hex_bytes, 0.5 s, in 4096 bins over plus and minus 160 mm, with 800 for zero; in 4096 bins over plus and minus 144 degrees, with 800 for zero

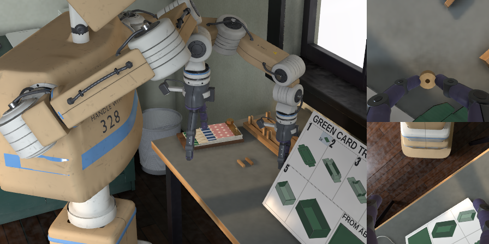R 19 702 1253, 0 100 0, 26 0 97, 126, tips 0 -74 146, 0 74 147. L 281 971 1569, 0 100 0, 34 0 94, 18, tips 0 17 145, 0 -17 146. Base. Camera 1015, -1 46 89, 100 2 0

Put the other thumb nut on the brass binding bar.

8048077FE800800800000800800800800800800C99CBF74B8037FE4DBFA6800800800800800800800800800
